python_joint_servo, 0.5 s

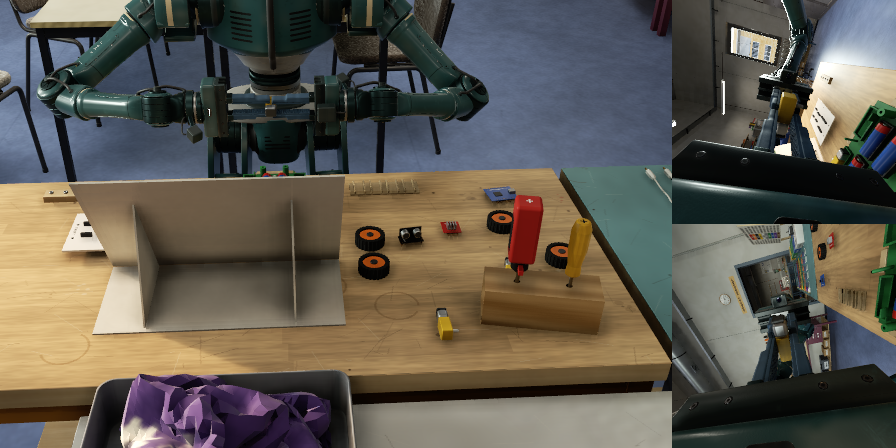R joints 37 51 -51 121 -43 35 -163, 366 -16 212, 0 100 0, 0 0 -100, 18. L joints 29 44 -40 119 -55 42 -154, 372 12 212, 0 -100 0, 0 0 -100, 18. Torso joints 405. Base. Camera 1807 39 844, -84 5 -54, 6 100 0
right.servo_j([0.645, 0.891, -0.892, 2.106, -0.755, 0.613, -2.849])
right.gripper.move(0.018)
left.servo_j([0.514, 0.770, -0.702, 2.079, -0.959, 0.737, -2.692])
left.gripper.move(0.018)
torso.move(0.405)
base.move(0.000, 0.000, 0.000)

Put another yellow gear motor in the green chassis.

right.servo_j([0.625, 0.900, -0.868, 2.107, -0.750, 0.629, -2.854])
right.gripper.move(0.030)
left.servo_j([0.503, 0.780, -0.689, 2.079, -0.946, 0.746, -2.704])
left.gripper.move(0.012)
